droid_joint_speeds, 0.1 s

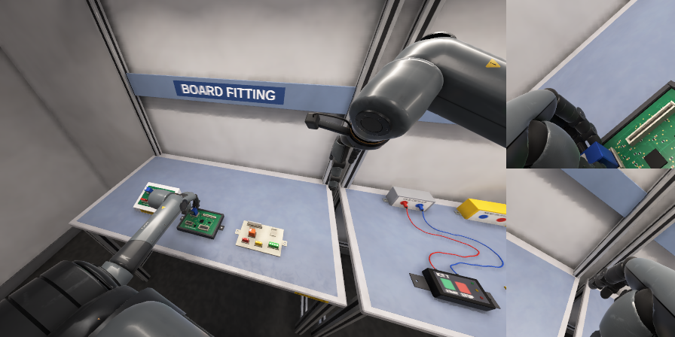R joints 89 53 -54 106 -110 96 -111, 505 -8 480, 0 0 -100, 100 0 0, 96, tips 17 -13 122, 29 106 123, 6 107 125, -18 107 121. L joints -13 35 11 96 38 -50 -3, 465 524 63, 3 1 -100, -99 -13 -3, 15, tips 17 -30 123, 25 -63 125, 6 -62 124, -14 -42 56. Torso joints 840. Base. Camera 127 37 746, 70 33 -63, 43 -90 0

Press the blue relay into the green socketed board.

[0.00, 0.00, 0.00, 0.00, 0.00, 0.00, 0.00, 0.00, 0.000, 0.000, 0.000, 0.000, 0.000, 0.000, 0.000, 0.000, 0.000, 0.000, 0.000, 0.000, 0.00, 0.00, 0.00, -0.02, 0.01, 0.01, -0.02, 1.00, 0.000, 0.000, 0.000, 0.000, 0.000, 0.000, 0.000, 0.000, 0.000, 0.000, 0.000, 0.000, 0.000, 0.000, 0.000, 0.00]
